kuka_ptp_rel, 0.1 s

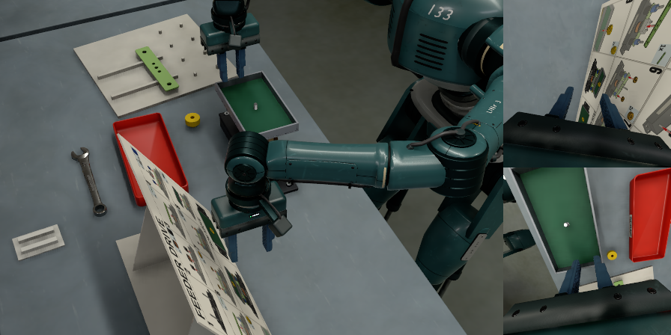R joints 103 52 -97 113 -81 90 -24, 414 -206 170, 0 0 -100, 100 -8 0, 25. L joints 97 31 -97 65 -82 89 -61, 584 222 151, 0 -1 -100, 100 -8 0, 50. Torso joints 404. Base. Camera 933 973 1128, -31 -65 -69, -90 44 -2

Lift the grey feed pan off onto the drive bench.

R: PTP_REL {A1 0.04, A2 -1.50, A3 0.52, A4 2.72, A5 0.36, A6 -0.37, A7 4.22}
L: PTP_REL {A1 0.02, A2 0.01, A3 0.00, A4 0.06, A5 -0.01, A6 0.01, A7 0.05}
